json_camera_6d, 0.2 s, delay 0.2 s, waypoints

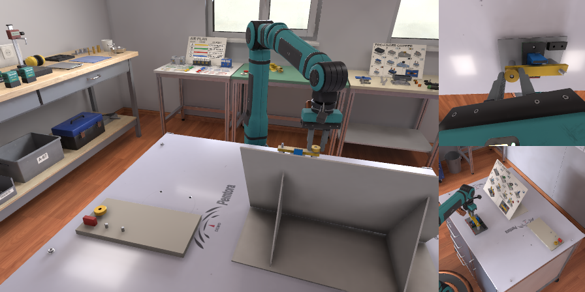R 308 2 917, 0 88 47, -99 -5 10, 29. Base. Camera 520, 0 -88 -47
{"arm": {"position": [0.308, 0.002, 0.917], "rotation": [-0.109, 0.464, -0.879, -0.994, -0.050, 0.097], "gripper": 0.029}, "base": [0.000, 0.000, 0.000]}

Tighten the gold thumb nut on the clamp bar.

{"arm": {"position": [0.308, 0.002, 0.917], "rotation": [-0.834, 0.258, -0.489, -0.552, -0.389, 0.737], "gripper": 0.018}, "base": [0.000, 0.000, 0.000]}
